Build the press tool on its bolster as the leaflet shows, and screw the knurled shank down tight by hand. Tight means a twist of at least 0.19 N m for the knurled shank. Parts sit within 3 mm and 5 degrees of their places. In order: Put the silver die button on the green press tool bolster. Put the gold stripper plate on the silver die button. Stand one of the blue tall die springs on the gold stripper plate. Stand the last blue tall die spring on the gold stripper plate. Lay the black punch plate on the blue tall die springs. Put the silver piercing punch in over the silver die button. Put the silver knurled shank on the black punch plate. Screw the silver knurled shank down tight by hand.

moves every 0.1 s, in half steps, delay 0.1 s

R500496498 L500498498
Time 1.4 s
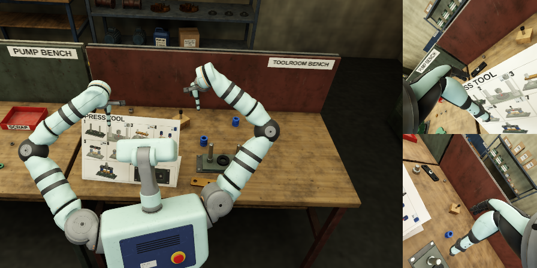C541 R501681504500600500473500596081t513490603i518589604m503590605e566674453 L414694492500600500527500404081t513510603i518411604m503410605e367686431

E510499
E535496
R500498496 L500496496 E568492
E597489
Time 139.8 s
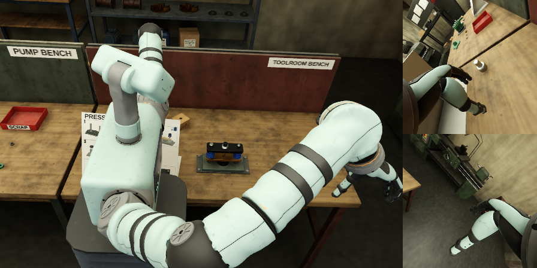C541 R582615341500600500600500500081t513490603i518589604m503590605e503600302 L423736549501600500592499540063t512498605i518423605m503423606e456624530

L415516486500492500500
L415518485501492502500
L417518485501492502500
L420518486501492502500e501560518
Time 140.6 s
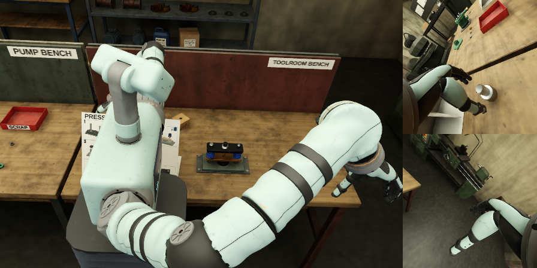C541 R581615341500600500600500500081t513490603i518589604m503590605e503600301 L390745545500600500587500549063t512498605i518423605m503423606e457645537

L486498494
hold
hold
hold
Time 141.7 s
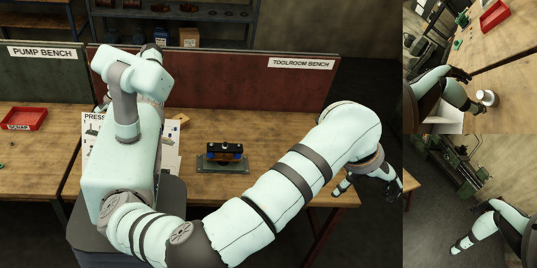C541 R581615341500600500600500500081t513490603i518589604m503590605e503600301 L387745545500600500587500549063t512498605i518423605m503423606e455648537

L502512499
L502518499502498499500
L501522497
L501524497
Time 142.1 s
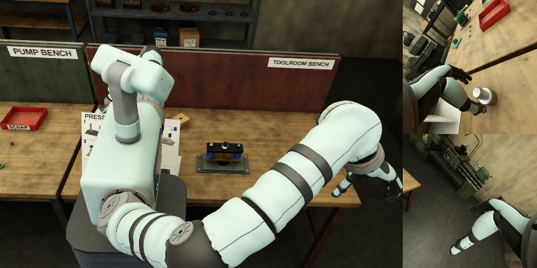C541 R581615341500600500600500500081t513490603i518589604m503590605e503600301 L388749545500600500587499550063t512498605i518423605m503423606e455650537

L499526498
L499526498501500502500
L499526498
L500526500
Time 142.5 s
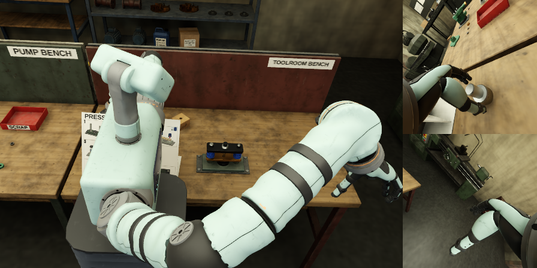C541 R581615341500600500600500500081t513490603i518589604m503590605e503600301 L388756545500600501587500550063t512498605i518423605m503423606e454656538

L501522497
L500518496
L501512497
L499508498
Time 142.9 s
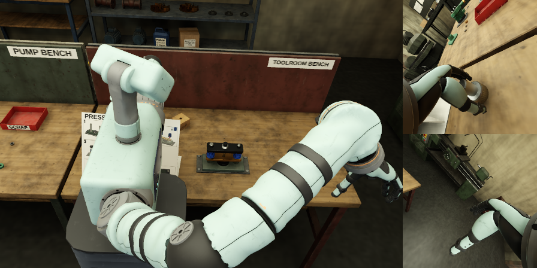C541 R581615341500600500600500500081t513490603i518589604m503590605e503600301 L388761545500600501587500550063t512498605i518423605m503423606e454661537

hold
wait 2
Lt500496500i500505500m500505500
hold
Lt500496500m500505500
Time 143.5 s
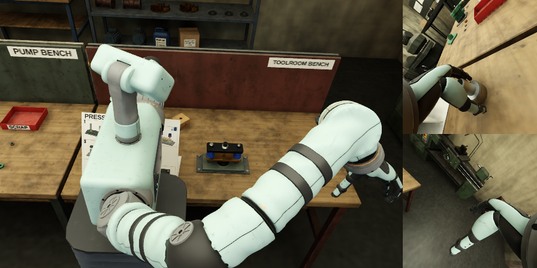C541 R581615341500600500600500500081t513490603i518589604m503590605e503600301 L388762545500600501587500550061t512498605i518424605m503424606e453663537

Lt500496500i500505500m500505500
Lt500496500i500505500m500505500
Lt500496500i500505500m500505500
Lt500496500i500505500m500506500
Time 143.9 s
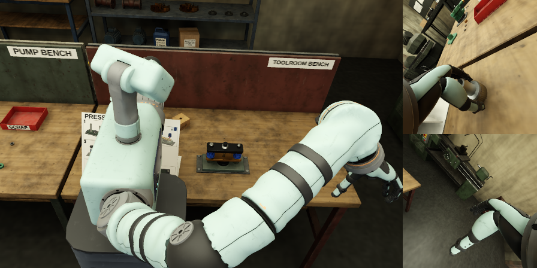C541 R581615341500600500600500500081t513490603i518589604m503590605e503600301 L388762545500600501587500550049t513493605i518431605m503431606e453663537

Lt500496500i500505500m500506500
Lt500496500i500501500m500503500
Lt500496500i500499500m500500499
Lt500496500i500504500m500503499
Lt501487498i499511498m500507498
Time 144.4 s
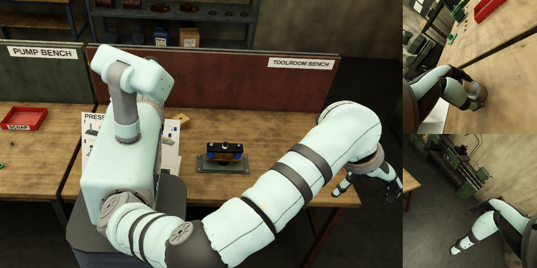C541 R581615341500600500600500500081t513490603i518589604m503590605e503600301 L388762545500600501587500550041t513488605i518434606m503436606e453663537

Lt502478495i499516496m500510497
Lt502476494i499516496m500510497
Lt502475493i500517496m500511497
Lt502475494m501510498
hold
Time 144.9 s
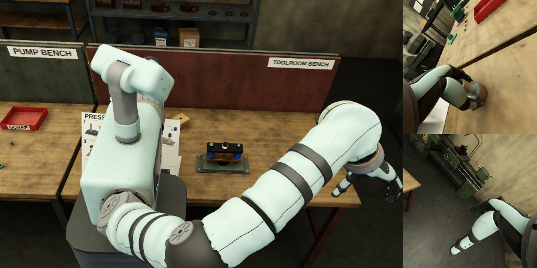C541 R581615341500600500600500500081t513490603i518589604m503590605e503600301 L388762545500600501587500550037t513487604i518437605m503438605e453663537

hold
hold
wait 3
L502484499
L502472499
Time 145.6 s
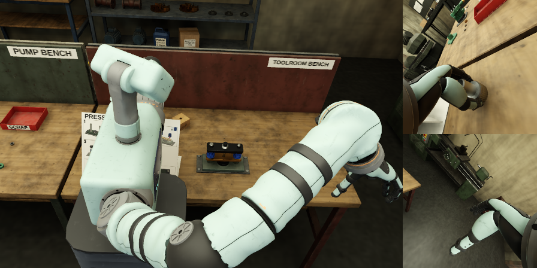C541 R581615341500600500600500500081t513490603i518589604m503590605e503600301 L388762545500600501587500550037t513487604i519437605m504438605e453663537

L504458500500498500500
L508444502
L522436507500496500500
L537434510500494500500
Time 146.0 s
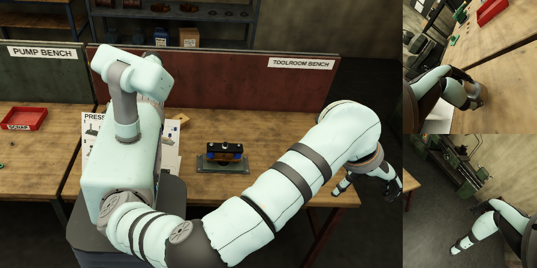C541 R581615341500600500600500500081t513490603i518589604m503590605e503600301 L389754545500600501586500551037t513487604i519437605m504438606e455655538

L551442514499494498500
L559450516499494498500
L564456513500494500500
L567462511498494501500
